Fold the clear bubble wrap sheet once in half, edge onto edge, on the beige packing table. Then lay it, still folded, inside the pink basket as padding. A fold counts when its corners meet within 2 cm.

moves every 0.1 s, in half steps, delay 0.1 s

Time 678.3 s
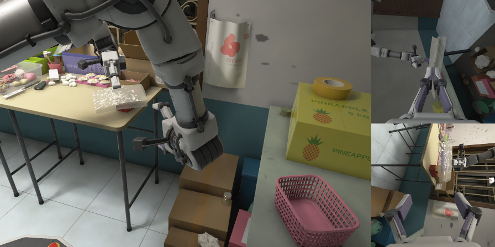C530 R487589400455525586488403522091e484503336 L453582443534533412494594533002e400491480

R475472490534498518500 L564496436466480493500
R480480492524498513500 L548498455475486494500
R485486495516500509500 L528498473483490495500
R490492497 L510498488
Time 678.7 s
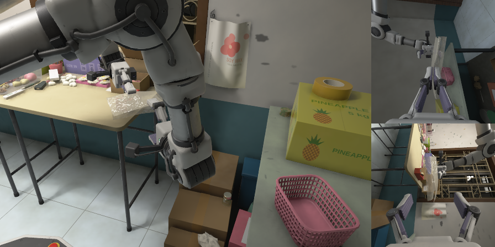C530 R484584398454503589498400502090e486508334 L465581431545514411495599512002e415499468

L501500496
hold
hold
hold
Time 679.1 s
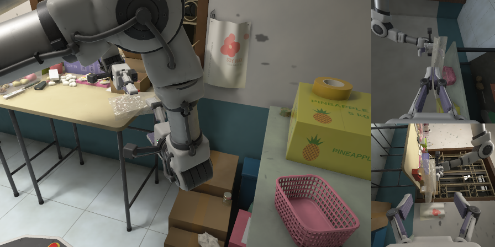C530 R483584398454500589500400500090e487509334 L466581430546511412495599510002e416501466

hold
hold
R496498499 L498498501
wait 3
R500498519500500500495
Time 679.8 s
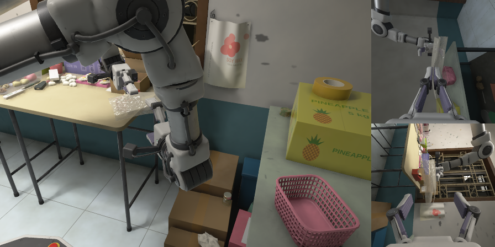C530 R483584398454500589500400500090e487509334 L466581431546511412495599510002e416501466

R502500540500500500488
R502502565 L496500501
R501502578
R487500581
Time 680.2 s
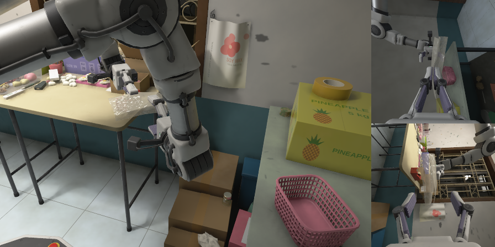C530 R483584407453500588500400500078e485510342 L466581431546511412495599510002e416501466

R474498575
R470492560
R475486543500500500489
R486482520
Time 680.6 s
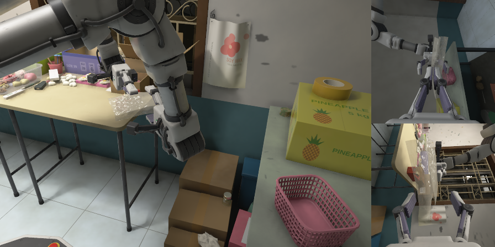C530 R479583421453500588500400500078e479510358 L466581431546511412495599510002e416501466

R498482501502500499477 L499498498
R507486485
R509492478500502500490
R507494478
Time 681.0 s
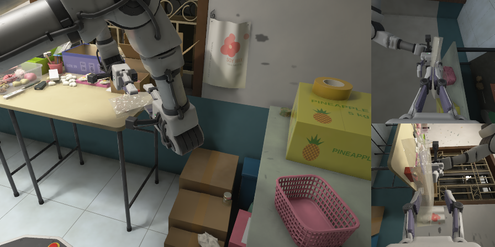C530 R479581421453500588500400500050e477508359 L466581431546511412495599510002e416501466

R505494483500500500500
R504496492
R501498497
hold
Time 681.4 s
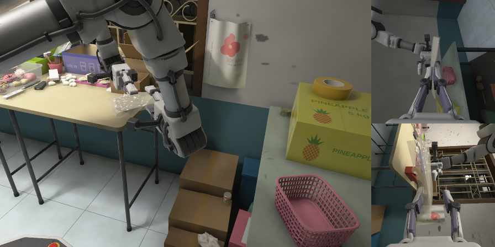C530 R481580418453500588500400500047e478507356 L466581431546511412495599510002e416501466

hold
hold
hold
R499498496
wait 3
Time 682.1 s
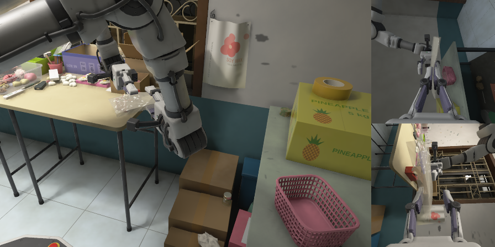C530 R481580418453500588500400500047e479507355 L466581431546511412495599510002e416501466

R501504496500500500482
R503508490500500500463
R504510488
R501508491500500500476
R499506496
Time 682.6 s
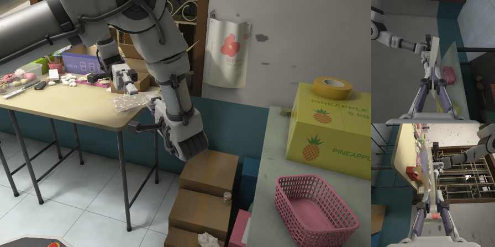C530 R481581417453500588500400500009e480508354 L466581431546511412495599510002e416501466

hold
hold
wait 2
R497498499499500498500
R499496498490500495500
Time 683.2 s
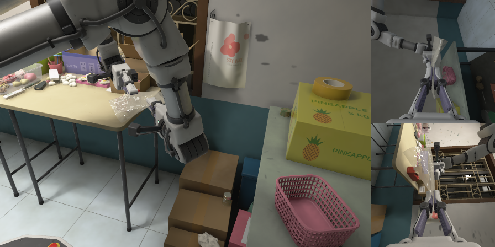C530 R482582416453500588500400500002e480509354 L466581431546511412495599510002e416501466

R499494498479500488500
R497492499468500482500
R498492501460500478500
R496492501453500476500
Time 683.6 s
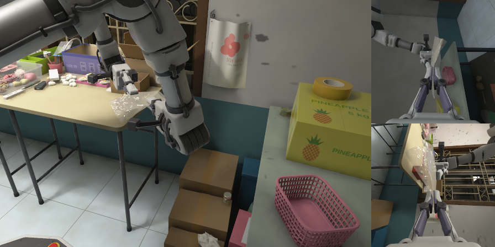C530 R482582416454514588494401512002e477502353 L466581431546511412495599510002e416501466

R496490501450500473500
R498490501450500473500
R498490501450498473500
R498492501455500476500
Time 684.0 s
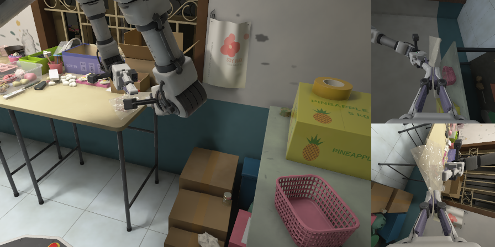C530 R481580417459549577478413543002e465487355 L466581431546511412495599510002e416501466

R498492501460500478500
R498494501470500483500
R500496500481500488500
R499498498489500493500
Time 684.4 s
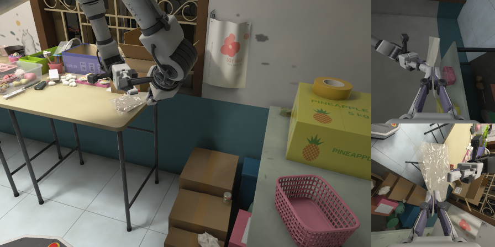C530 R481579417468573560466432565002e452479362 L466581431546511412495599510002e417501466

hold
hold
hold
L496498501500500500507
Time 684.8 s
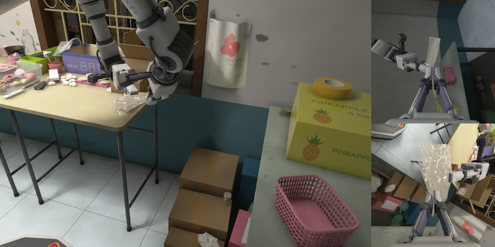C530 R481579417470577557464436568002e449479364 L466581431546511412495599510002e417501466

hold
hold
hold
L498498501500500500518
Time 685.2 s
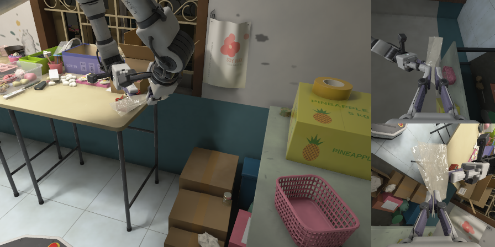C530 R481579417470577557464436568002e449478363 L466581431546511412495599510008e416501466

L495498504
L488494515500500500520
L480490533
R505500496499504503500 L471484551500500500510
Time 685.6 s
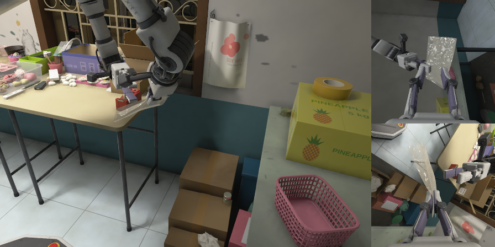C530 R481579417470577557464436568002e449479363 L464581433546511412495599510039e415501468

R516500492495508504500 L465480563
R538502482492516507500 L466480559500500500504
R561504469486528509500 L474486546
R579506461481538511500 L485492524
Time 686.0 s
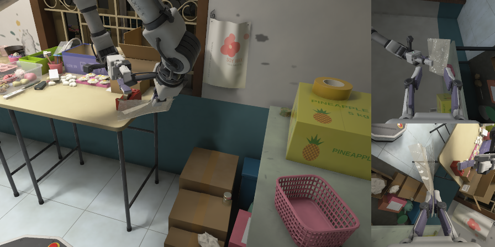C530 R486579415471578556472437573002e452479361 L458577445547510412495599509050e405499480

R592508454477544508500 L495494508
R598510452475546507500
R598510454476548504500
R596510455477550502500
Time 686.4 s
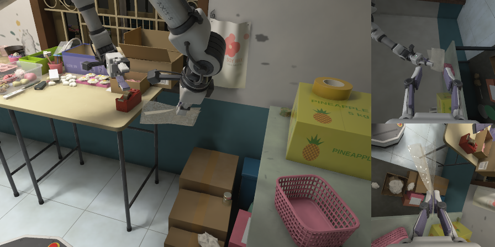C530 R505582406481584551500448586002e462482352 L457577447547511412495599510050e401498484

R596510455478550497500
R598512454479550495500
R600514453480552492500
R598516454482554492500
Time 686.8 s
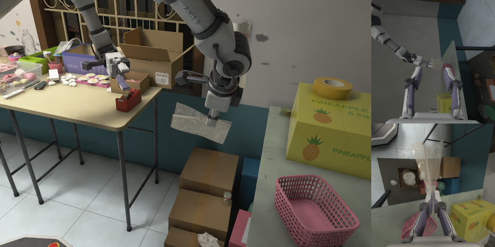C530 R525584397497591542529461587002e469486346 L457577447547511412495599510050e401498484

R598516454486554490500
R596518455489554487500
R596518455490554484500
R596520455494552483500
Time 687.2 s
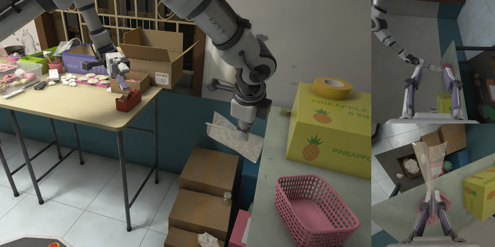C530 R544588388516594531557465574002e475492343 L457577447547511412495599510050e401498484

R598522454498554482500
R600524453501552478500
R599526456503550478500
R597526457506548476500
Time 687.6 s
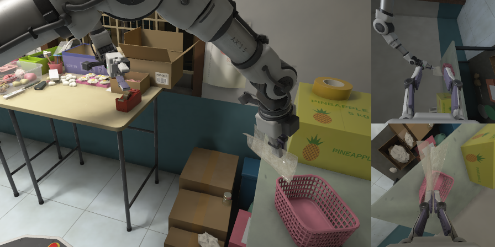C530 R565593379536591521576459551002e481501341 L457577447547511412495599510050e401498484

R596528455509548473500
R593526456511544473500
R583524459511540473500
R567518467509532478500
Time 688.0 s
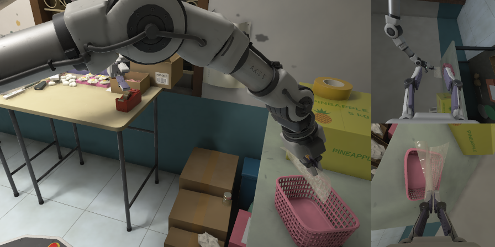C530 R584599370554583513580444523002e487514340 L457577447547511412495599510050e401498484

R544512480507520483500
R522504490504512488500
hold
hold
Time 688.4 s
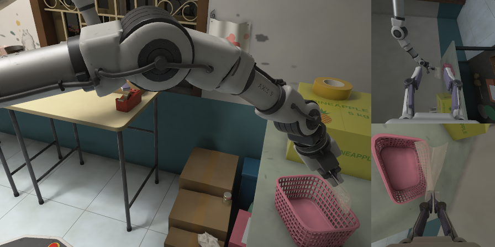C530 R593602366564577508576436510002e490524340 L457577447547511412495599510050e401498484

hold
R497498499
hold
hold
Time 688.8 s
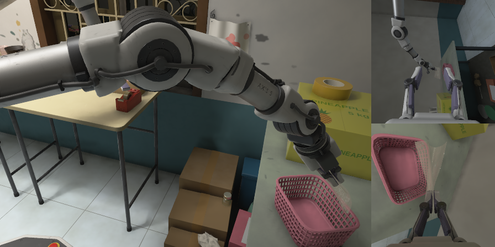C530 R593602367564576508576435510002e490524340 L457577447547511412495599510050e401498484

hold
R497506499500496500500
R499518498499492498500
R501538497501486496500
R504552499502482495500
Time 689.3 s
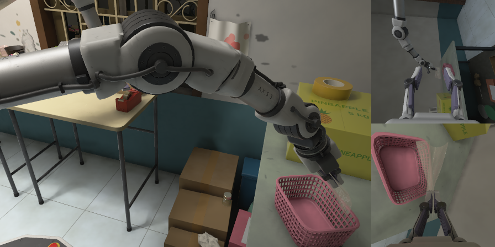C530 R593603366564576509575435512002e491525340 L457577447547511412495599510050e401498484

R501564497502484495500
R499570498
R497568499501496497500
R498566501
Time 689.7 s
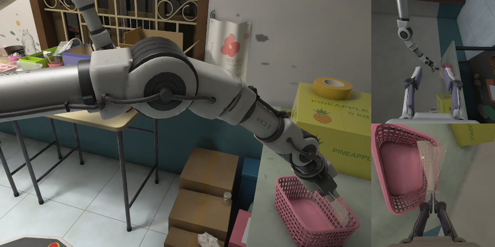C530 R594616366565574516572433518002e493535339 L457577447547511412495599510050e401498484

R498556501
R498548501
R497540499
R499534498
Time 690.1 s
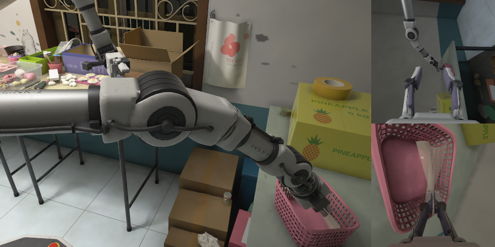C530 R594628366565574517572433519002e493547340 L457577447547511412495599510050e401498484

R500524500
R498514501
hold
R495500498
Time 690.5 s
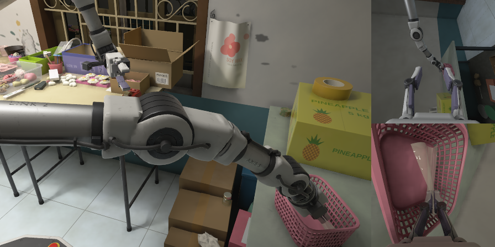C530 R595634367565574517572433519002e492555340 L457577447547511412495599510050e401498484

hold
hold
hold
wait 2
R493496498
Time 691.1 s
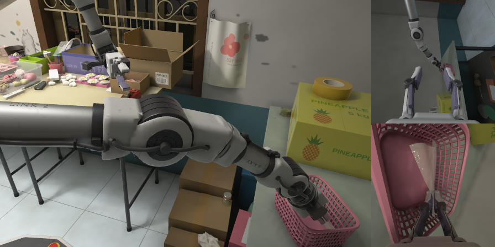C530 R595634367565574517572433519002e492556340 L457577447547511412495599510050e401498484

hold
hold
hold
R496496499500500500510
